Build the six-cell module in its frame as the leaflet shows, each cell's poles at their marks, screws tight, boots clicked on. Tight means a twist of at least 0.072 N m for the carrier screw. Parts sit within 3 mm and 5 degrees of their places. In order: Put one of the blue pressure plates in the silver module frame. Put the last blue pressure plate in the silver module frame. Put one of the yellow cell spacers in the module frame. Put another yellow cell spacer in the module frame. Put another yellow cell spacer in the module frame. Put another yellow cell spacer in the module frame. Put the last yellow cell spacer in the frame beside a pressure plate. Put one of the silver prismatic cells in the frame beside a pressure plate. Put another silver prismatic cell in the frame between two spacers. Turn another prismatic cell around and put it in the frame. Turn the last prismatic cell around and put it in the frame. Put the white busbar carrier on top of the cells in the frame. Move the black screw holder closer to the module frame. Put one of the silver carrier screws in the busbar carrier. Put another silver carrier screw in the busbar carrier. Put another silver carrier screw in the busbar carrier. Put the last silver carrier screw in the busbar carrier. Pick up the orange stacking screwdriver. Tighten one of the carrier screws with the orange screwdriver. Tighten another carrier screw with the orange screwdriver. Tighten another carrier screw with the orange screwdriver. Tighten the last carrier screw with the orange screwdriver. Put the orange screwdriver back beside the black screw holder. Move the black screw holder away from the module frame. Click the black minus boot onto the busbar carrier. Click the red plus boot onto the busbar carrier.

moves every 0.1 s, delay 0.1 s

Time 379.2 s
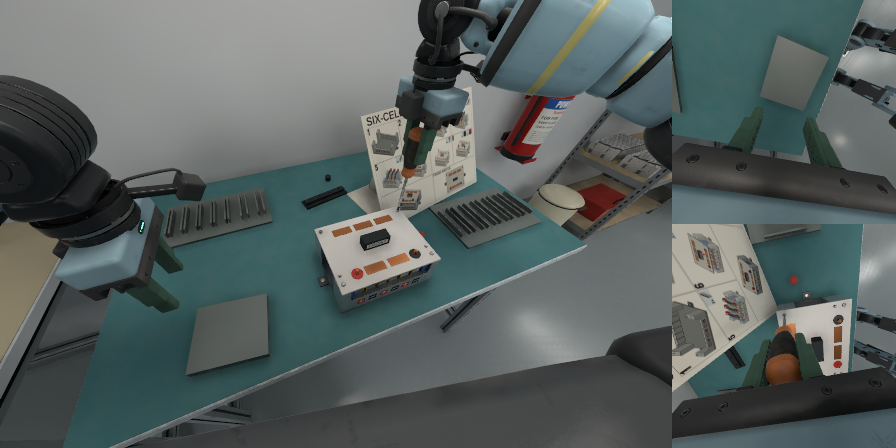C546 R540560352501600501532501405029e598520303 L445573288500600500536500407052e375533257 E491547

R500505500500557500500
R500505499501558500500
R499505499501557500500
R499505500501558500500e501496498
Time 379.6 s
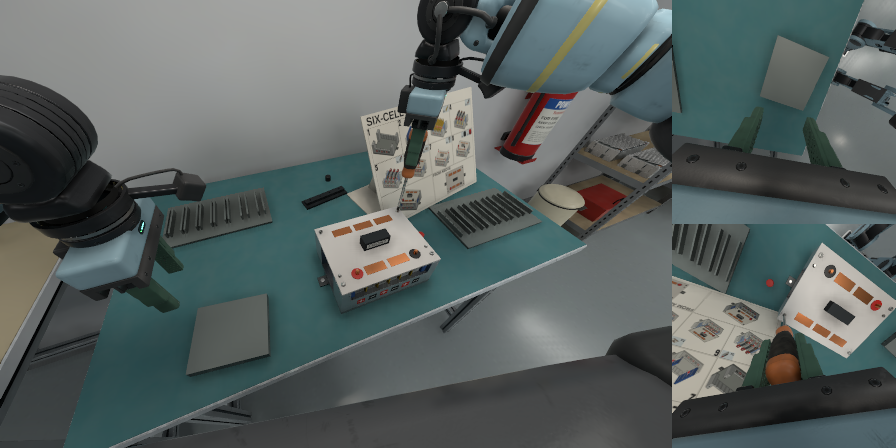C547 R540560351502600500449501414029e598518302 L445573288500600500536500407052e375534257 E491547

R499505501500558500500e500495498
R499505501500558500500e500495498
R499505501501557500500e500494498
R499505501501558500500
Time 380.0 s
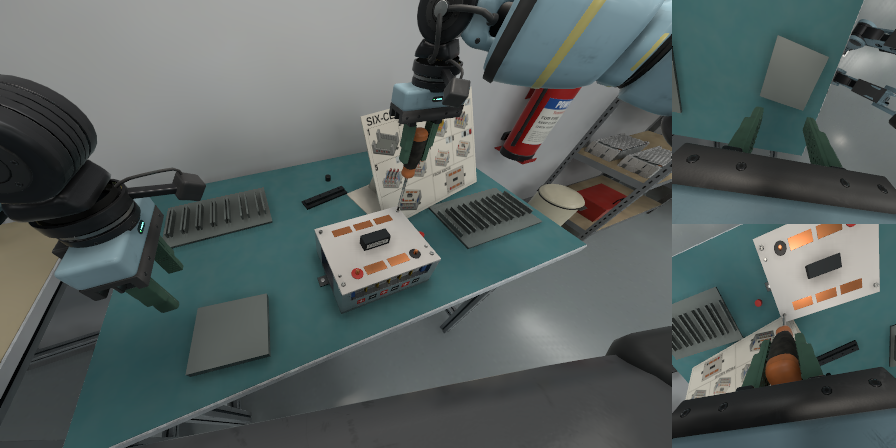C546 R540560351501600499401500483029e598515301 L445572288500600500536500407052e375533257 E491547

R499505501500558500500
R499505502500557500500
R499505502500557500500
R499505502500557499500e499493497
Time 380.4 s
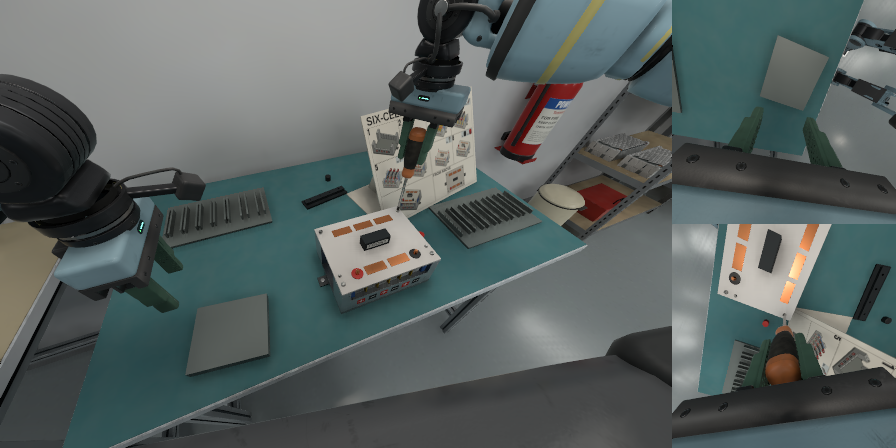C547 R539560351499600499424500565029e597513301 L445572288500600500536500407052e375533257 E491547

R500505502500558499500e497490497
R500504502500554500500e499493497
R500500501500533500500
R500495500500508500500
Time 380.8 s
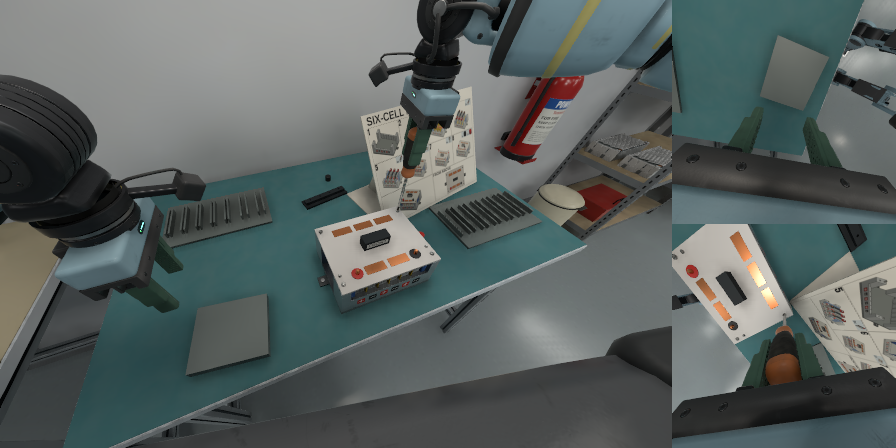C546 R539560351499600500497500600029e597509299 L445572288500600500536500407052e376533257 E491547

R500494499500479500500
R501496499500455500500
R501500499500445500500
R501501499500444500500
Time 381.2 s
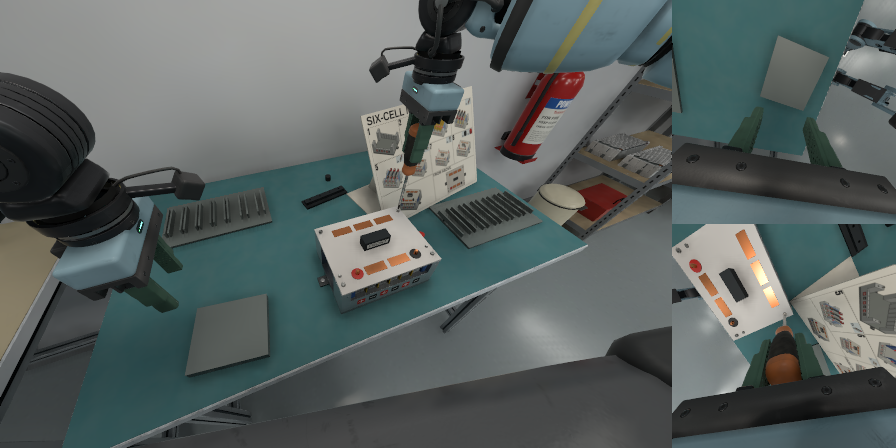C547 R539558351499600500472500596029e597510299 L445572288500600500536500407052e376533257 E491547

R501500499500443500500e501505502
R501500499500443500500
R501499500500444500500
R501500500500443500500
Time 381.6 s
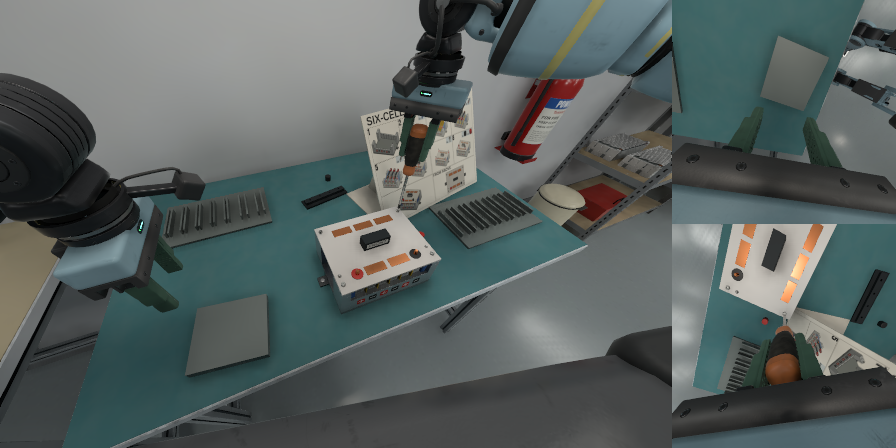C547 R539559350500600500409500542029e597513300 L445572288500600500536500407052e375533257 E491547

R502500500500444500500e501503501
R502500500500444500500
R501500500499443500500
R501501501499443500500
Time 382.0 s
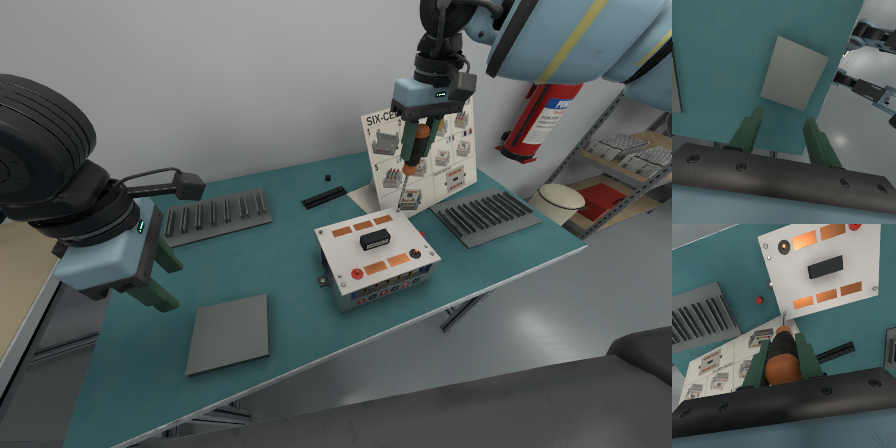C547 R540558351501600500409501458029e598515301 L445572288500600500536500407052e375533257 E491547

R501500502500443500500
R501500501500443500500e500502501
R500500501500443500500
R499500501500443500500
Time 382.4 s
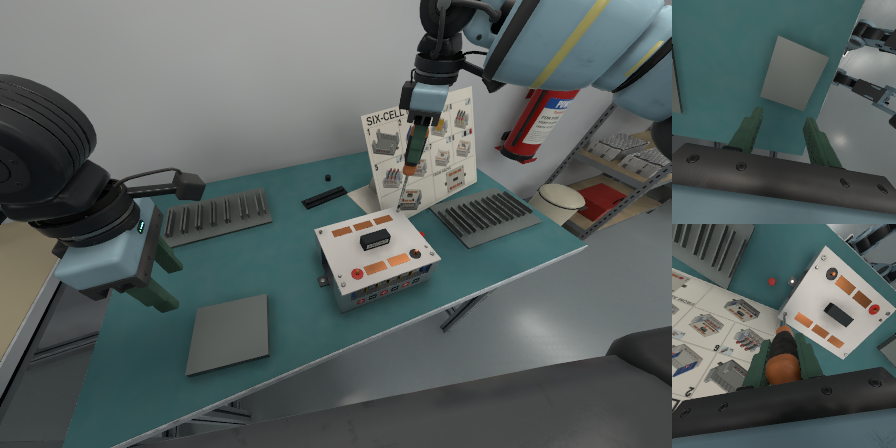C547 R540559351501600500473501404029e598518302 L445572288500600500536500407052e375533257 E491547

R499500501499443500500
R500500502499444500500
R499500501500443501500e500502501
R499500500500443501500
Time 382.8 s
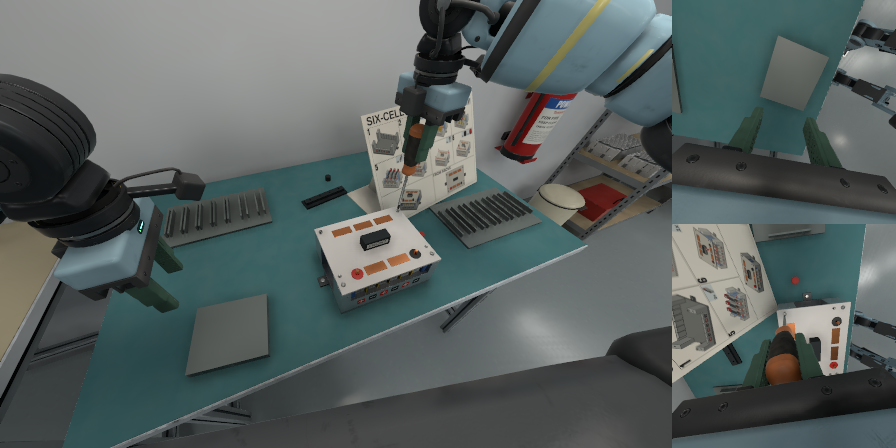C547 R540559352501600501556500417029e598521303 L445572288500600500536500407052e375533257 E491547

R499499500500444500500
R499500501500447500500
R499500501500467500500
hold
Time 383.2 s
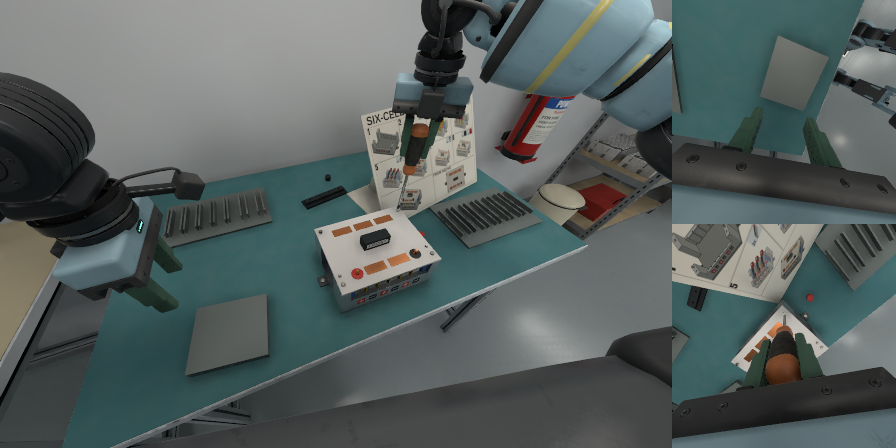C547 R540558352499600502599501487029e598522303 L445572288500600500536500407052e375533257 E491547

hold
R500500500500500500500
hold
R500501500
R500505500
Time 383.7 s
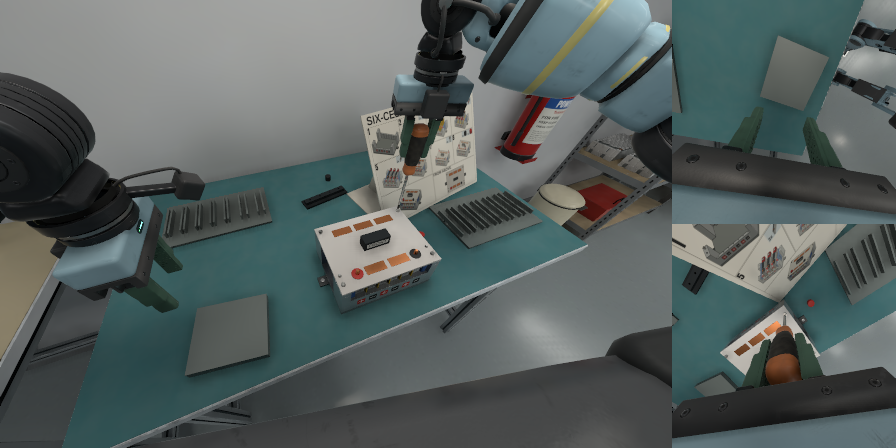C547 R540558352499600502600501497029e598522303 L445572288500600500536500407052e375533257 E491547

R500509500500504500500
R501507500500524500500
R501505500500545500500e500495499
R501505500500554500500
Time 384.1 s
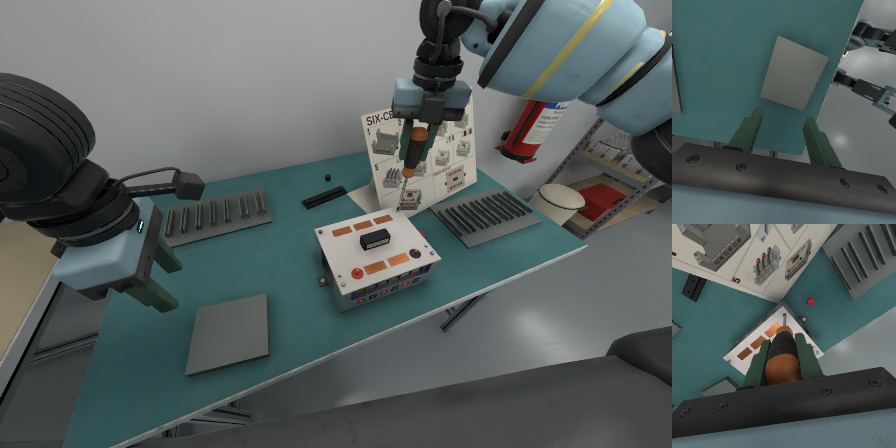C546 R540560352500600502596501472029e598522303 L445572288500600500536500407052e375533257 E491547

R501505500500557500500
R501505499500558500500
R501505499500557500500
R500505499500557500500
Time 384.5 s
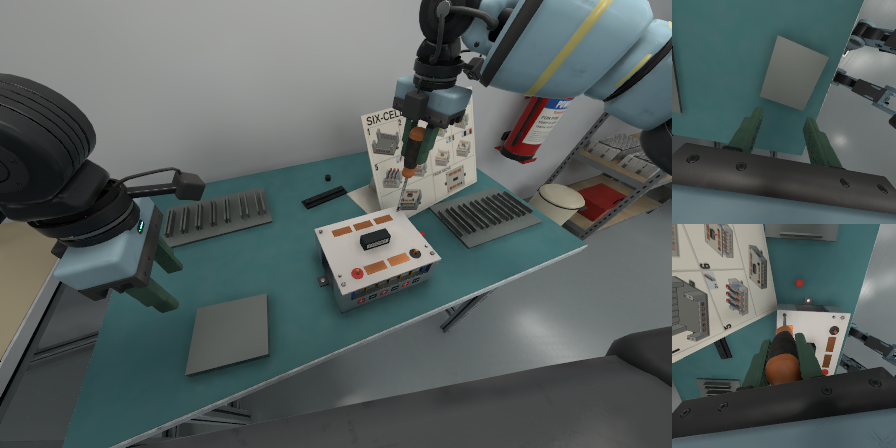C547 R540560352501600501551501414029e598521303 L445572288500600500536500407052e375533257 E491547

R500505500500558500500e499494499
R500505500500557500500
R499505499500558500500
R499505499500558500500
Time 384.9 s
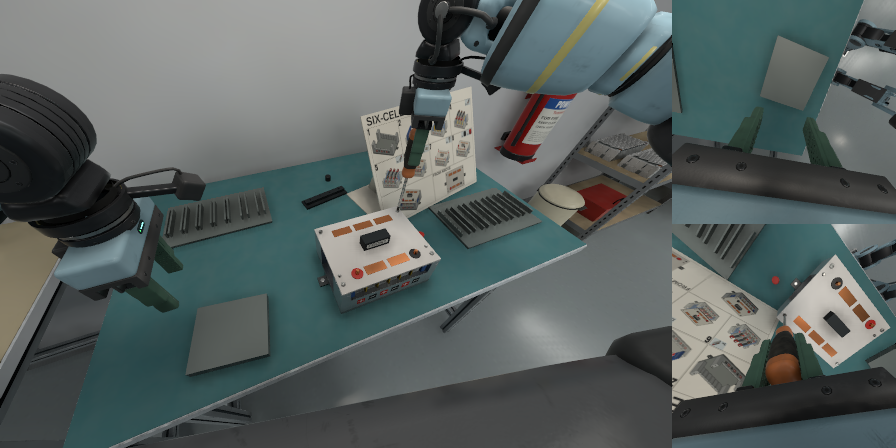C546 R541560351501600500468500405029e598519303 L445572288500600500536500407052e375533257 E491547

R499505500500558500500
R499505500500557500500e500494498
R499505500500557500500
R499505500500557499500
